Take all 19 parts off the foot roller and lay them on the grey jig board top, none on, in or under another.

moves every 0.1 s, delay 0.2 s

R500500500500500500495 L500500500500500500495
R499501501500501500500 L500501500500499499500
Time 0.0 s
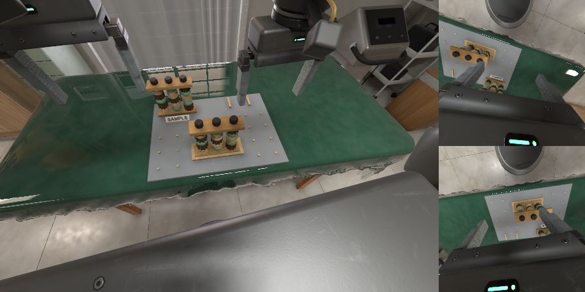C558 R526555315500600500403500476110e589486319 L454544303500600500403500476110e399475270

R499502501500503500491e499497498 L499503500499497498492e496501499
R497503503500506500500e498495495 L499508501498493496500e492503498
R494505505500509500488e497493494 L499512502497489494497e487506498
R492507508500513500500e494493495 L498515502497486493500
R491509510500516500496e492493497 L498516503497484492497
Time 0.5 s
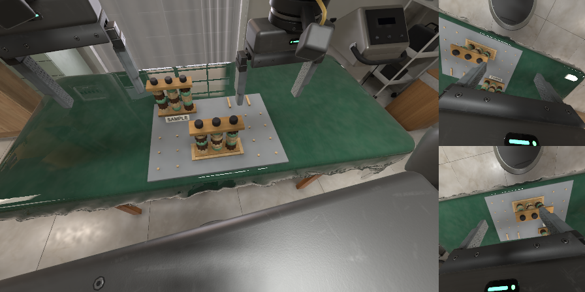C558 R525556316500600500401500484099e588484317 L454546304505600498406504467099e396477270

R491510511500517500500e491494497 L498516504496484491500
R491510511500517500496e490494497 L498516505496483490497
R491511511500517500500 L499516504496483491500
R490511510501517500497 L499516503497484491497
R491511510501517501500e490504507 L499516503496484491500
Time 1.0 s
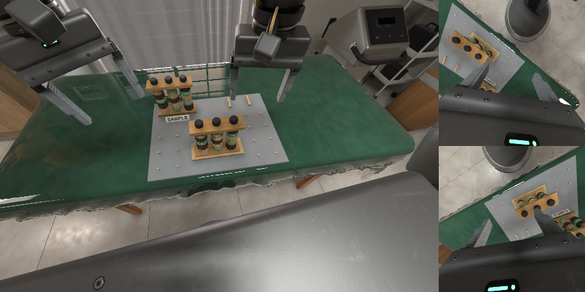C558 R520562321500600500401500514091e583481317 L453555306522598495421514441093e384488273

R492510510500517501496 L498516503496484491497
R492510510500517500500 L498516503496484491500
R491510509500517500497 L498515504497483491497e478523495
R491509509500517500500 L498515505497484491500
R491509509500517500496 L498516504496484491497
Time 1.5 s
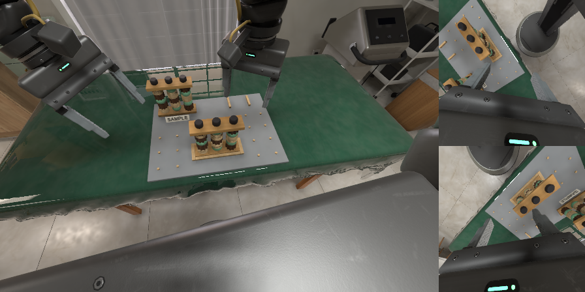C558 R516567326500600500410500543081e577484321 L452563307538593497444520420084e372501273

R491510509501517500500 L498517504496484491500
R491510508501517500496 L498516504496483491497
R491510507500517500500 L498516504496483491500
R490509507500517500497 L497516504497484491497
R490509506500517500500 L497516504497484491500
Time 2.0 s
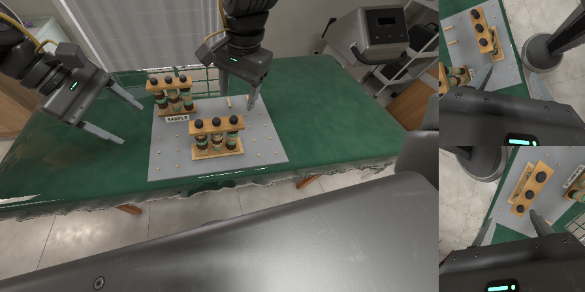C558 R511572331500600500427500569073e572488325 L451572310552585504474521406078e362514270

R490508506500517500496 L497516505496483491497
R487510506500516501500 L497516505496483491500
R483513507501515501497 L496516505496484491497e487520487
R478516507501515500500 L496516505497484491500
R474517507500515500496e471510507 L496516505497484491497
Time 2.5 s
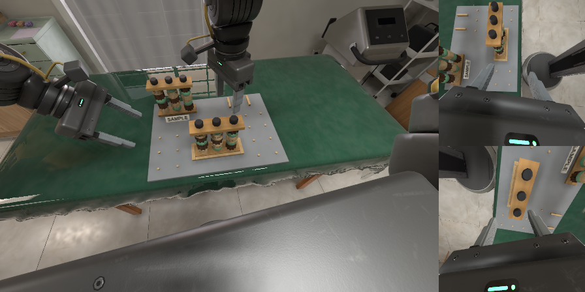C558 R504577334500600500450500587063e565492329 L449580312562577516505516401069e355526265

R472517505500514500500 L497515506496484491500
R471516503500513500497 L497515506496483491497
R474515501500513500500 L497515505497484491500
R476514500500512501496 L497514504497485492497
R480511500501510501500 L498511504497488494500
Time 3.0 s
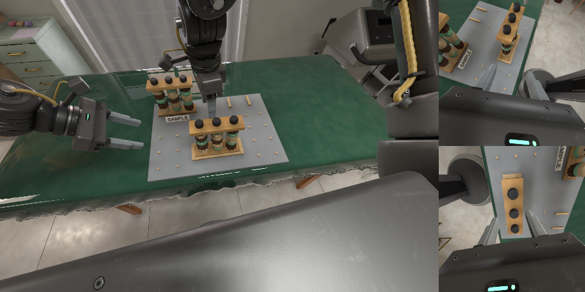C558 R492585337501600500471500596056e553497332 L448587315566569529533507406063e351534260

R486508500501507500500 L499507503498491495500
R493504500 L499504502499495497500
R498501500500501500500
hold
hold
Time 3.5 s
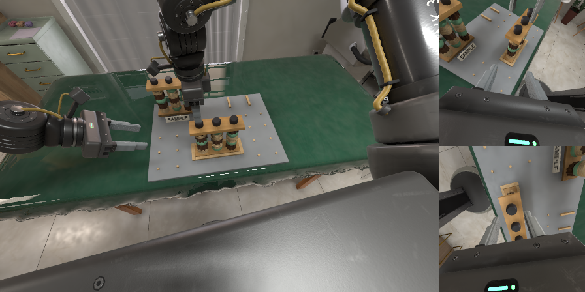C558 R484590337501600501484500599052e543501333 L447592317567564537548500412060e348541257

hold
R500504500500500500492
R500510500
R501516499
R501521500
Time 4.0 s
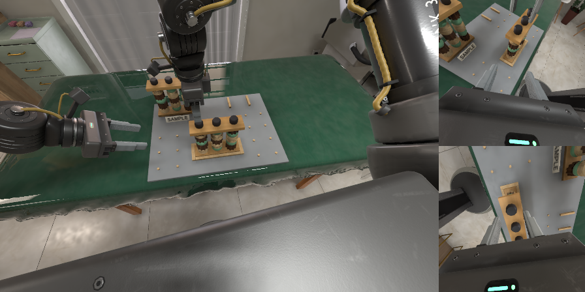C558 R484591337501600500485500599044e543503334 L447592317567564537548500412060e348541257

R500523500
R500522500
R500517499
R501513499
hold
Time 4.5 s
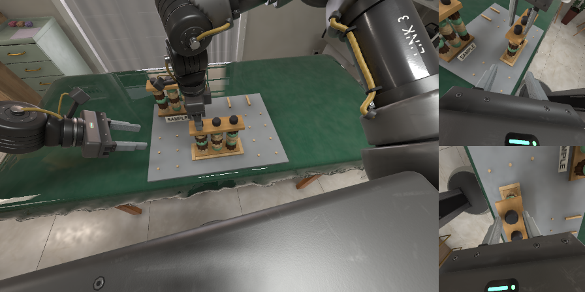C558 R484602337501600500485500599044e541510337 L447592317567564537548500412060e348541257

hold
R500500500
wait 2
R500500500500500500460
R500500500500500500460
R500500500500500500460
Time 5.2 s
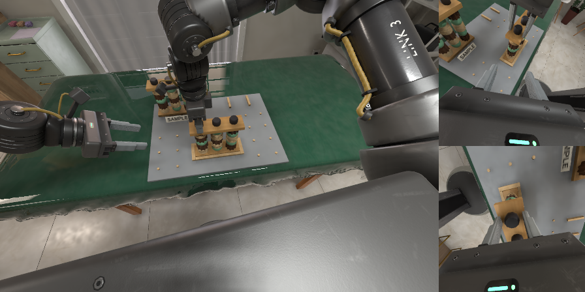C558 R484604337501600500485500599042e541511337 L447592317567564537548500412060e348541257

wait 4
R501499500
R501497500
R501496500
R501494500
R501493500
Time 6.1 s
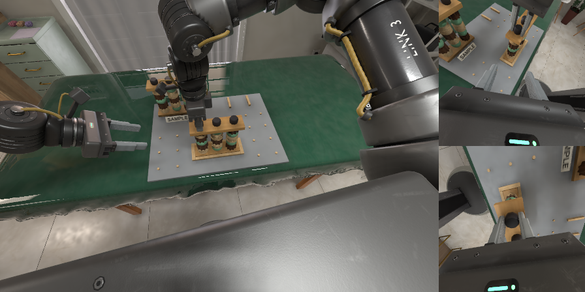C558 R485604336500600500485500599028e542511337 L447592317567564537548500412060e348541257

R500493499
hold
hold
hold
R500496499 L502503500501500500503
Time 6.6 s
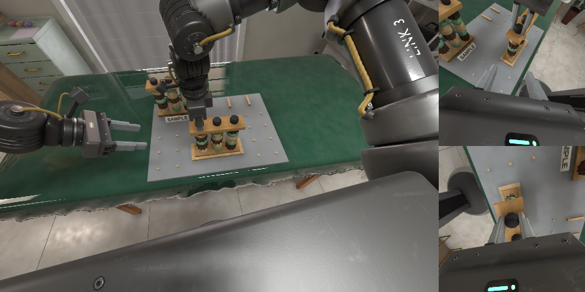C558 R485603336500600500485500599028e542510337 L447592317567564537548500412060e348541256

R500497499 L505508502501501499500
R500498500 L511515505501501497500
R499499500 L515521508502501495495
R500500500 L518526510503502495500
R500501499 L520528512503502495500e509526518
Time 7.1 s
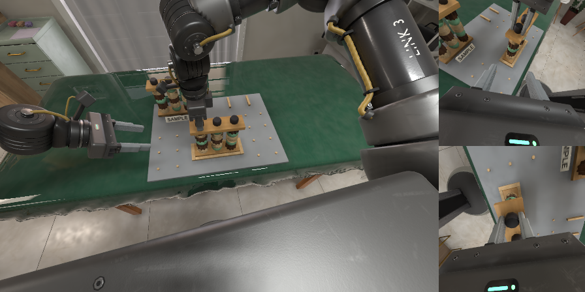C558 R485603337500600500485500599028e542511337 L450596318569562537547500412063e349547260

L522528513503502494500
R501500500500500501500 L522529513503502494500
L522529513503502494500
L522528512503502494500
L522528511503502494500
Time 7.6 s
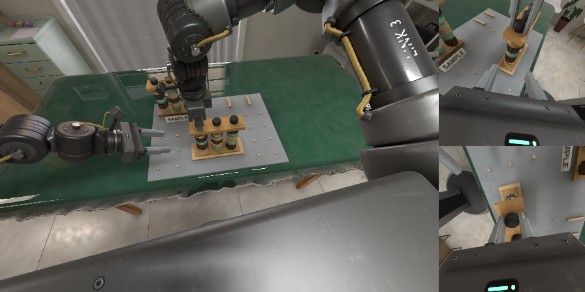C558 R485604337501600500485500599028e541511337 L460609324576554537544500410058e354558268

L522527511504502494500
L522523511503502495500e517526513
L522519511502501496500
L523516510
L522513509
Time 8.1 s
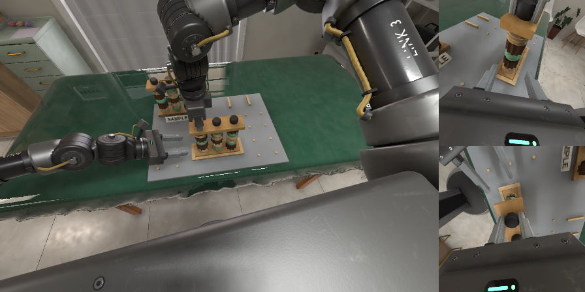C558 R485604337501600500485500599028e541511337 L471623330582544536540500408058e362574274

L520510509
L519508509
L518507508
L516506507
L514505506e512503511
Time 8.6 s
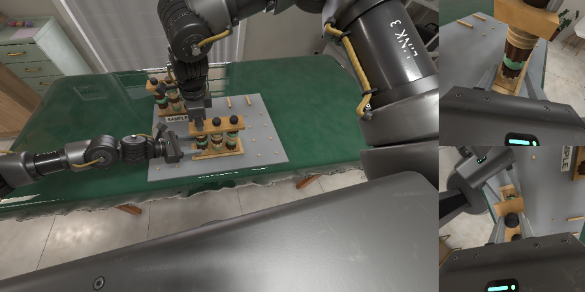C558 R484604337501600500485500599028e541511337 L481630335583542536540500408058e371582282

L511503504
L506501503
hold
L500500500
hold
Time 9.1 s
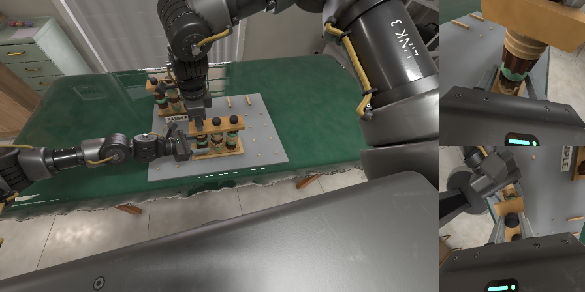C558 R484603337501600500485500599028e541511337 L488632338583542536540500408058e376583286

hold
L500500499500500500460
L500500499500500500460
L501500500500500500460
L501500500500500500460
L501500500500500500490
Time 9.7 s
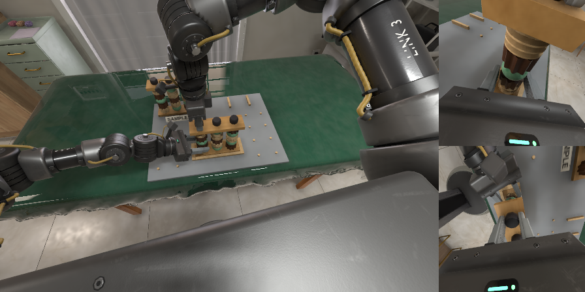C558 R485603337501600500485500599028e541511337 L488632338583542536540500408045e376583286

L501500500500500500490
L501500500500500500490
L501501500
L501502500
L501503500
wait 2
R502498500
R502496500
R502495499
R501493499
R501492500 L501504500
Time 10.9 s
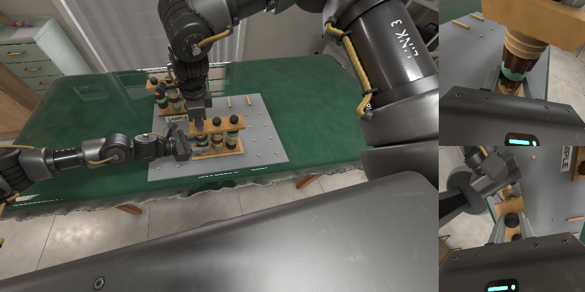C558 R485603337501600500485500599028e542511337 L488632338583542536540500408045e376584286

R500490500
R500489500
R500488500
hold
hold
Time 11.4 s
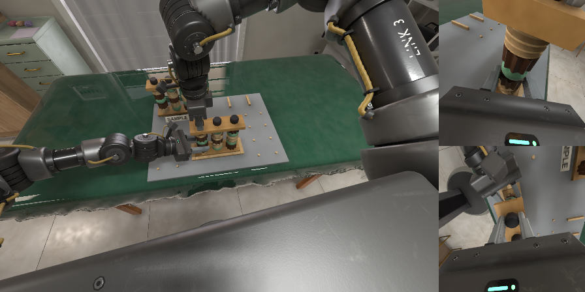C558 R485603337500600500485500599028e542510337 L488632338583542536540500408045e376583286

L500506500
hold
R499490499
R499491499
R499493499
R499494500
R499496500500499500500e499494497
R499497500500496500500
R500497499500493500500
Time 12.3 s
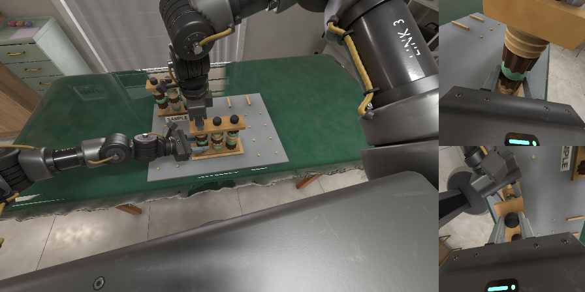C558 R485603337500600500485500599028e542510337 L488632338583541536540500408045e376583286

R500496499500490501500
R501495499500488501500
R500495500500488501500
R500496500500488501500
R500496500500488501500
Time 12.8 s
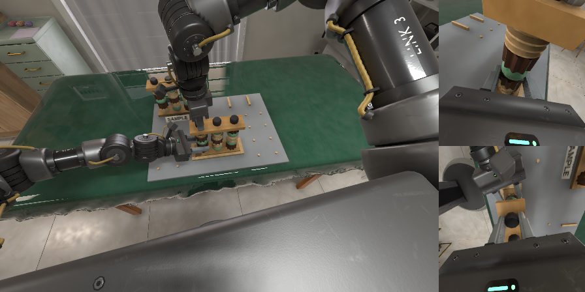C558 R485603337501600500468500595028e541509336 L488632338584541536540500408045e376584286

R500496500500487501500
R500496500500490501500
hold
hold
hold
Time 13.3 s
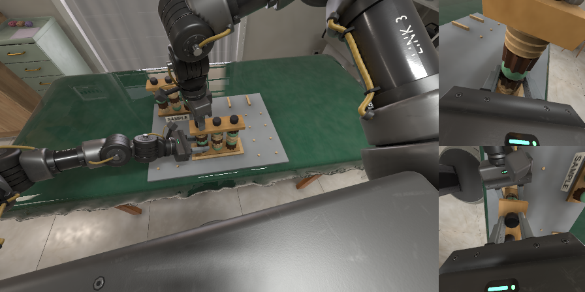C558 R485603337501600501452500588028e541508336 L488632338584541536540500408045e376584286

R500496500500492501500
R500496500500484501500
R500496500500477501500
R500496500500473501500
R500496500499470501500
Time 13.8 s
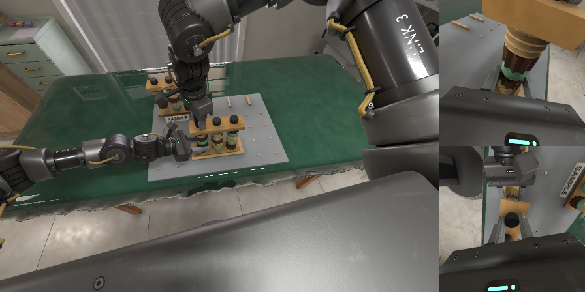C558 R485603337500600501440500580028e541508336 L488632338584541536540500408045e376584286

R501496500499469500500
R501496500499468500500
R501496500500469500500
R501496499500469500500e499490495
R501496500499469500500
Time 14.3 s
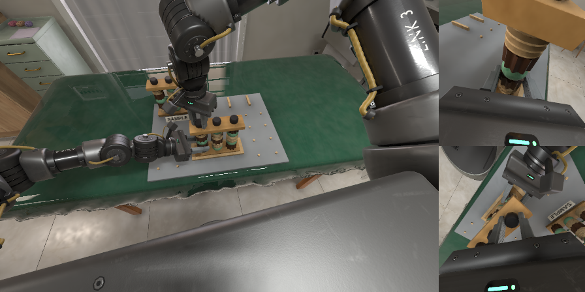C558 R484603337500600501405500532028e540505334 L488632338584541536540500408045e376584286

R501496500499470500500
R501496500499474500500
R501496500499484500500
hold
hold
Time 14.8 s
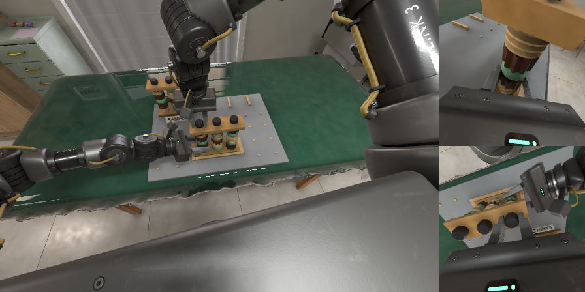C558 R484604337500600501401500486028e540503333 L488633338584541536540500408045e376584286

R501496499500500500500
hold
hold
R501496500499500500500
R501497500
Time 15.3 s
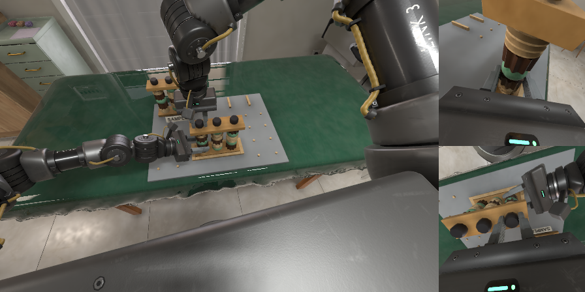C558 R484604337500600501401500485028e540503333 L488633338584541536540500408045e376584286

R501499500
R501500500499500500515
R501500500499500500510
hold
R501500500
